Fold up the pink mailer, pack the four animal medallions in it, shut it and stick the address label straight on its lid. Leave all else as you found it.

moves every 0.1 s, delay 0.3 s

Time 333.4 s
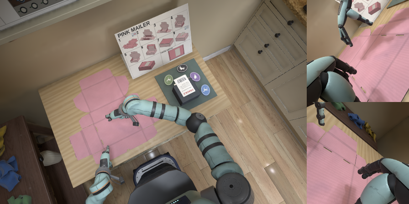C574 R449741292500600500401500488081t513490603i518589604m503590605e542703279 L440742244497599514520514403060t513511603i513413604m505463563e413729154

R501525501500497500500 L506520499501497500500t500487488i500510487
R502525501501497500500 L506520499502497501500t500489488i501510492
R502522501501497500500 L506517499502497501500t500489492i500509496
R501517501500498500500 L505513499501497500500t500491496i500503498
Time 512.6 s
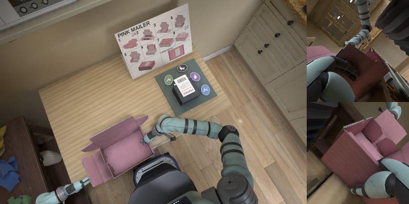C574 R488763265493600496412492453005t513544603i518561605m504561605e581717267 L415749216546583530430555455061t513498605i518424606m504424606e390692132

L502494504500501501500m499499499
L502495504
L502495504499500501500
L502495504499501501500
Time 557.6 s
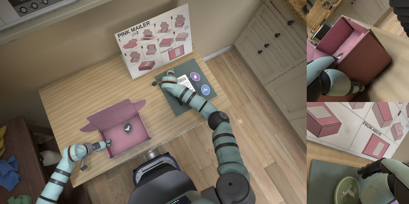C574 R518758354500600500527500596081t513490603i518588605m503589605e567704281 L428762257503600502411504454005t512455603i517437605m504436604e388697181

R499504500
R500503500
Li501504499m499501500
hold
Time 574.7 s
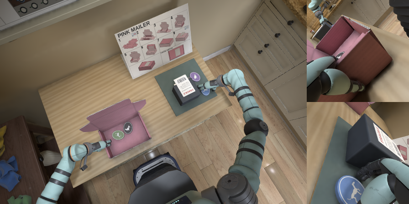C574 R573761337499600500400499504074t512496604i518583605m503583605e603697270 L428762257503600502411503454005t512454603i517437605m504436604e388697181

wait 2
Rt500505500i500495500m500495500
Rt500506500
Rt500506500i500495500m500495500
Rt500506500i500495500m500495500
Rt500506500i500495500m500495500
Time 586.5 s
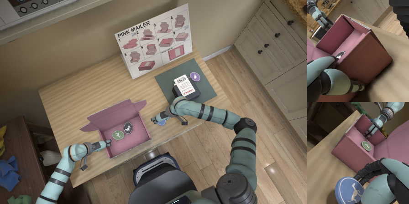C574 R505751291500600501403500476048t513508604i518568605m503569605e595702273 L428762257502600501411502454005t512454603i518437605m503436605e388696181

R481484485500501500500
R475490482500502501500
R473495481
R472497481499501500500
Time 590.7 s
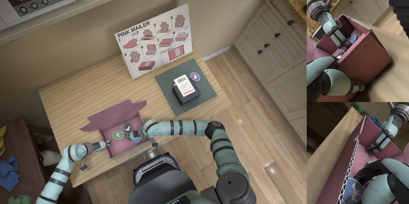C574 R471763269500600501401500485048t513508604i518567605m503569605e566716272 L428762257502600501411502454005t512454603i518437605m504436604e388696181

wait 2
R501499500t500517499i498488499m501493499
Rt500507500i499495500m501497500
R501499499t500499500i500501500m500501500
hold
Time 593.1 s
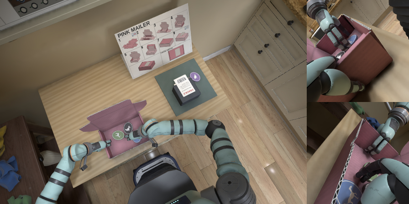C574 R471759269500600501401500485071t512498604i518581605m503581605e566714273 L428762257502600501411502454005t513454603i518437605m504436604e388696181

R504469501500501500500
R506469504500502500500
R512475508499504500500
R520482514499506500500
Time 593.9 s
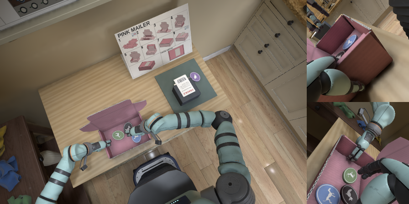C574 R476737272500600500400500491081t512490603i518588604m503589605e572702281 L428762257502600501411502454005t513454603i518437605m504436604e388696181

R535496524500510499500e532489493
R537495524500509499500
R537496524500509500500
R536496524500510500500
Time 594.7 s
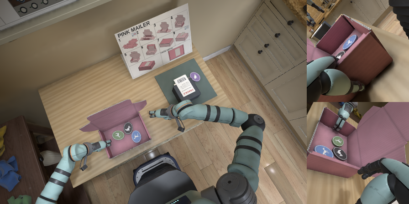C574 R506734293499600500402499519081t512490603i518588604m503589605e601693275 L428762257502600501411502454005t513454603i518437605m504436604e388696181

R531498534501509500500
R531499533500508500500
R531500533500509500500
R531502532501509499500
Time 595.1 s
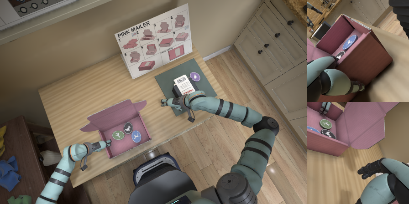C574 R520734307500600500405500532081t512490603i518588604m503589605e609687271 L428762257502600501411502454005t513454603i518437605m504436604e388696181

R530501531501508499500
R530499531501508500500
R528499531501508500500
R524500532500508499500
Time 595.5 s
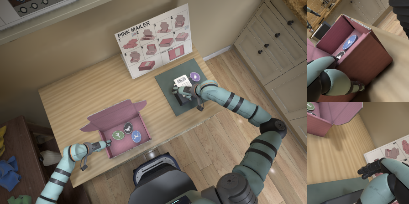C574 R534735322500600500410500544081t512490603i518588604m503589605e613683268 L428762257502600501411502454005t513454603i518437605m504436604e388696181

R521501531500507499500
R519503530501507500500
R518502530501507500500 L500499499
R517500530501506499500
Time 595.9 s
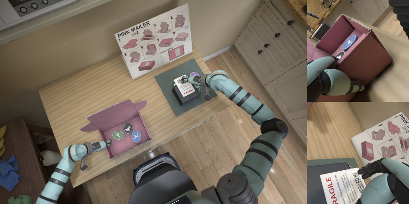C574 R546735336500600500416500555081t512490603i518588604m503589605e612683269 L428762257502600501411502454005t513454603i518437605m504436604e388696181

R516503527501506499500
R513509523501505499500
R507516516501504500500
R502522510
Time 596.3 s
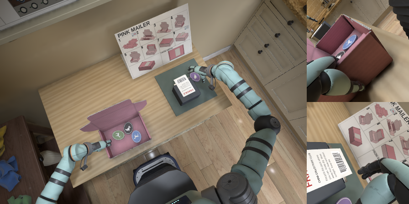C574 R554736350500600500422500563081t512490603i518588604m503589605e607685273 L428762257502600501411502454005t513454603i518437605m504436604e388696181

R500524505501501499500
R500523502
R500522500
R500520499
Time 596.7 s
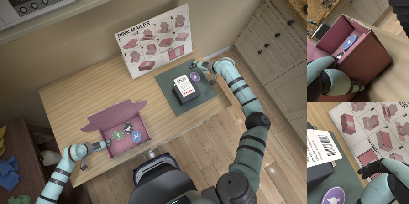C574 R558744358499600500426500567081t512490603i518588604m503589605e601690276 L428762257502600501411502454005t513454603i518437605m504436604e388696181

R500512499
hold
hold
hold
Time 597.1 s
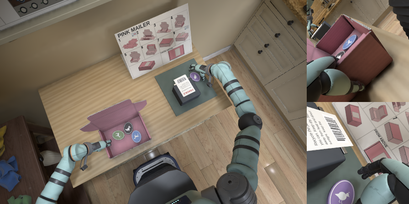C574 R559754359500600500426500567081t512490603i518588604m503589605e596695276 L428762257502600501411502454005t513454603i518437605m504436604e388696181

hold
hold
R499498498
hold
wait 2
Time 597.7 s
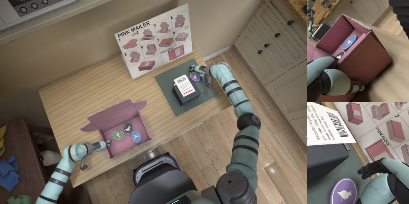C574 R559755359500600501426500567081t512490603i518588604m503589605e596696276 L428762257502600501411502454005t513454603i518437605m504436604e388696181

R499500498
R499502498
R499503498
R500503498
R501503498
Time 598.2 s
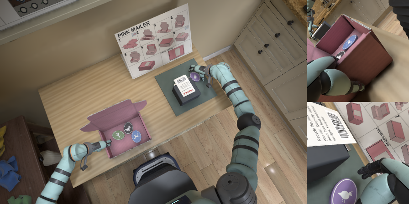C574 R558755359500600501426500567081t512490603i518588604m503589605e596696276 L428762257502600501411502454005t513454603i518437605m504436604e388696181

R500503498
R500503498
R500503498
R500504499
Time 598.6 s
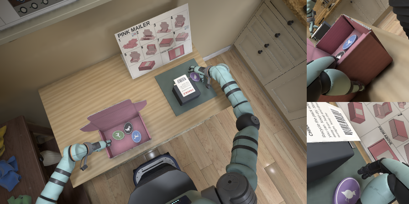C574 R558758358500600500426500567081t512490603i518588604m503589605e595697276 L428762257502600501411502454005t513454603i518437605m504436604e388696181

R499504499
R499504498
R499502498
R500498499
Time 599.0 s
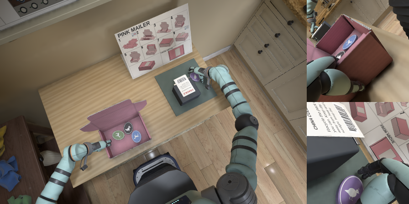C574 R559760358500600500426500567081t512490603i518588604m503589605e594698276 L428762257502600501411502454005t513454603i518437605m504436604e388696181

hold
R500498499
hold
hold
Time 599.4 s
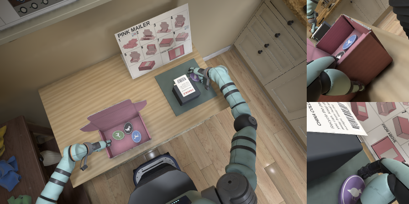C574 R558761358500600501426500567081t512490603i518588604m503589605e593699276 L428762257502600501411502454005t513454603i518437605m504436604e388696181

Rm501500500
Ri500498501
Rt500504501i500493501m500495500
Ri500493501m500495500
Rt500505501i500496500m500495500
Rt500506500i500506498m500495500
Rt500505500m500495500
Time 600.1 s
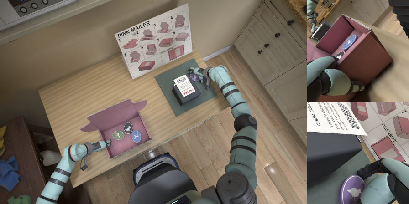C574 R558761358500600501426500567081t512492604i518584606m504587605e593699276 L428762257502600501411502454005t513454603i518437605m504436604e388696181

Rt500504500m500495500
Rt500505500m500495500
Rt500505500m500495500
Rt500505500m500499500
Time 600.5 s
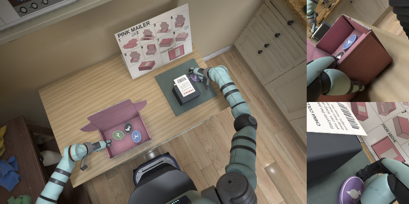C574 R558761358500600501426500567070t512499604i517583606m504581605e593699276 L428762257502600501411502454005t513454603i518437605m504436604e388696181

Ri501500500m500498500
Rt500512500i500495501m500495500
Rt501519500i500490502m500492500
Rm500491500
Rt500520499i500493501m500489500
hold
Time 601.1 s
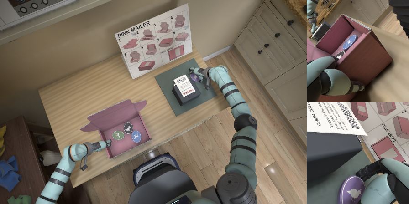C574 R558761358500600501426500567066t513502604i518581607m503580605e594699276 L428762257502600501411502454005t513454603i518437605m504436604e388696181

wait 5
R501499498
hold
hold
R500498499
R500493499
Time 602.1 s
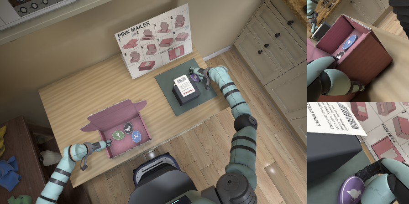C574 R558761358500600501426500567063t513503605i518579607m503579605e594699276 L428762257502600501411502454005t513454603i518437605m504436604e388696181

R500486498
R500481498
R500478499
R500476499
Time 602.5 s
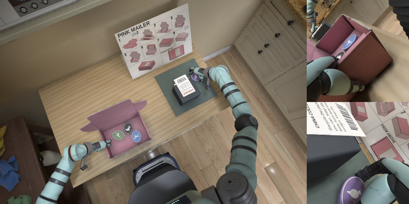C574 R558760358500600501426500567063t513503605i518579607m503579605e594698275 L428762257502600501411502454005t513454603i518437605m504436604e388696181

R500475498
R500474496
R500474494500498500500
R499475490500497500500
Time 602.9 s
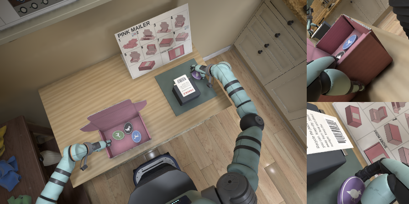C574 R559751358501600501426500567063t513503605i518579607m503579605e598694275 L428762257502600501411502454005t513454603i518437605m504436604e388696181

R496477487500497501500
R492483481499495501500
R487489475499493500500
R484493471500492500500
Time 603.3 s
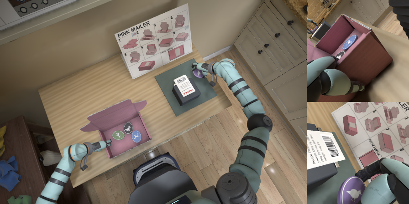C574 R558740355500600501424500565063t513503605i518578607m503579605e603689274 L428762257502600501411502454005t513454603i518437605m504436604e388696181

R482495469500492500500 Lt501488494i500504500
R481496468499492500500i499495500m502490499
R480496468499491500500
R479496467499490501500
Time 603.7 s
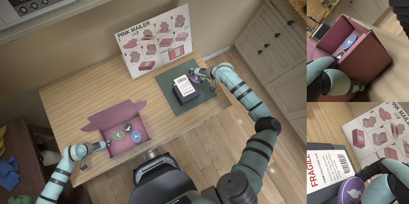C574 R552736344500600501418500557063t513503605i518578607m503579605e609686271 L428762257502600501411502454005t513454603i518437605m504436604e388696181

R479496466499490501500
R477497467499491500500
R475498468500490500500
R474499467500489501500
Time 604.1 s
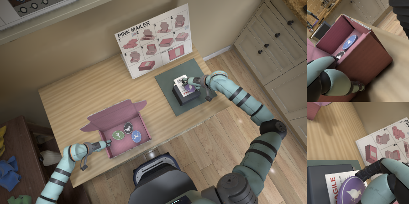C574 R543735331500600501411500546063t513503605i518578607m504579605e613685268 L428762257502600501411502454005t512454602i518436605m504436604e388696181

R472499466499489501500
R471500467499490500500
R471500468500490500500
R472501468500489500500
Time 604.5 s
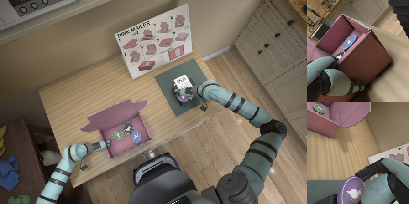C574 R532735317500600501405500532063t513503605i518578607m504579605e613685267 L428762257502600501411502454005t512454602i518436605m504436604e388696181

R472502467499489501500
R472502467499489501500
R471500467500489500500
R470500469500489500500
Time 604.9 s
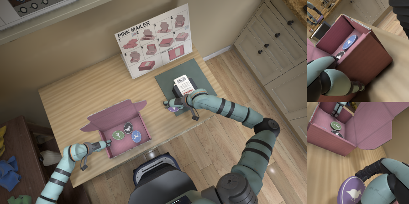C574 R520736303500600501401500516063t513503605i518578607m504579605e609688270 L428762257502600501411502454005t512454602i518436605m504436604e388696181

R468500471500489500500
R466499475500489500500
R465499477499489501500
R466500478500490501500
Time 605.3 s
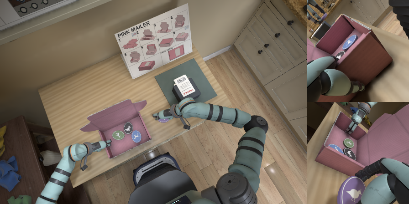C574 R506737289500600501400500499063t513503605i518578607m504579605e601693273 L428762257502600501411502454005t512454602i518436605m504436604e388696181

R467501478500490500500
R468502478500489500500
R468502479500489501500
R468501479500491501500e465510502
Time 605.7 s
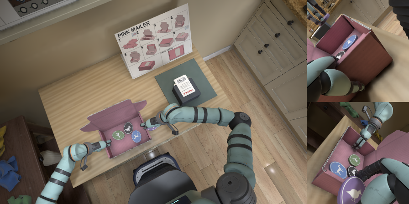C574 R491738280500600501401500483063t513503605i518578607m504579605e588698278 L428762257502600501411502454005t512454602i518436605m504435604e388696181

R469499479500492500500e464509500
R470499480500493500500e466506499
R470500481500494501500
R472502481500494501500 Lt502489495
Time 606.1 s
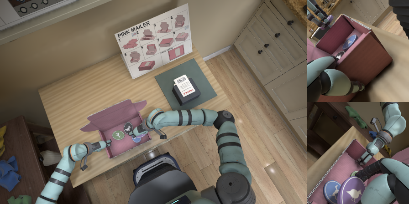C574 R477739271500600500405500468063t513503605i518578607m504579605e572702281 L428762257502600501411502454005t512454602i518436605m504435604e388696181

R474502482500494501500
R478505484500495501500
R481508487501496501500
R485514491
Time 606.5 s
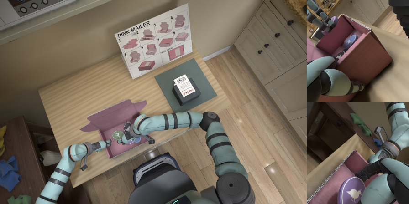C574 R463740263500600500409500459063t512503605i518578607m504579605e557704280 L428762257502600501411502454005t512454602i518436605m504435604e388696181

R489518494500499500500
R492520495
R494521496
R496520497
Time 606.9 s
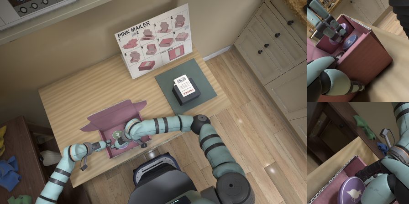C574 R455746258500600500411500455063t512503605i518578607m504579605e548707277 L428762257502600501411502454005t512454602i518436605m504435604e388696181

R498518497
R499515498
R499512499t502520499i499497500m500490499
R500507498
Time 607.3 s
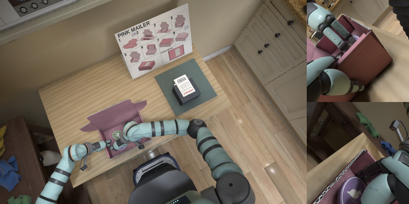C574 R452756257500600500411500454063t512503605i518578607m504579605e544711273 L428762257502600501411502454005t512454602i518436605m504435604e388696181

hold
hold
R501498500
hold
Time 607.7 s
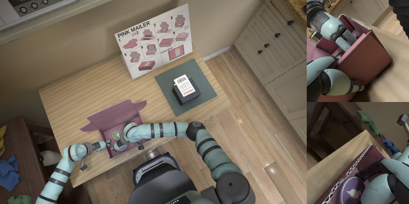C574 R452761256500600500411500454063t514503605i518578607m503579605e544713271 L428762257502600501411502454005t512454602i518436605m504435604e388696181

R501499501t499520499
R502499502
R503500502
R502500502
R502501501
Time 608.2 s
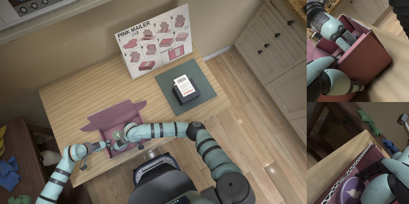C574 R452761257500600500411500454063t513503605i518578607m503579605e544713271 L428762257502600501411502454005t512454602i518436605m504435604e388696181

R502501501
R501502500
R501501500
R501501500
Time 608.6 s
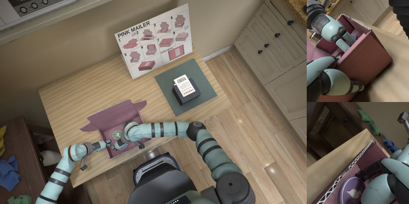C574 R452762258500600500411500454063t513503605i518578607m503579605e544714271 L428762257502600501411502454005t512454602i518436605m504435604e388696181

R501501500
R501498499 L501498499500500500500
hold
L501499500
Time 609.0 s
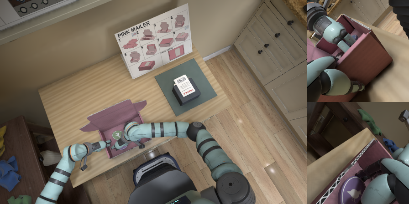C574 R452763258500600500411500454063t513503605i518579607m503579605e545714270 L428762257502600501411502454005t512454602i518436605m504435604e388696181

hold
hold
R501499500
Rt500519499m501490500
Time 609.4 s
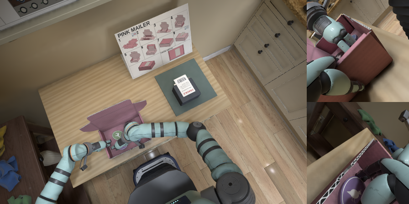C574 R452763258500600500411500454063t513503605i518578607m503579605e545714271 L428762257501600501411502454005t512454602i518436605m504435604e388696181

Rt500509500i500499500m500495500
Rt500499500i500501500m500501500
hold
Rt500499500i500502500m500502500
Rt500499500m500502500
